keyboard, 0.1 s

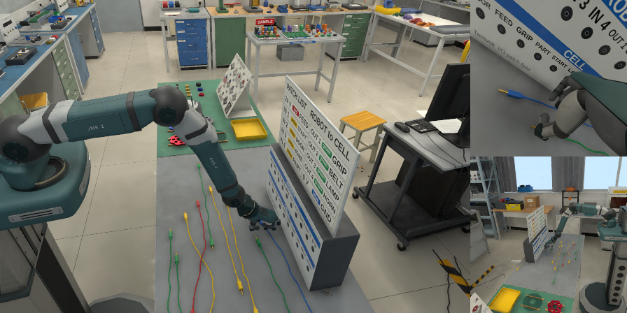R 112 851 731, -1 100 7, 100 0 8, 18, tips 16 24 106, 17 70 108, 6 44 74. Base. Camera 889, 1 58 81, 100 -1 0

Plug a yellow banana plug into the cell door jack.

> x1 index 0 -2 0
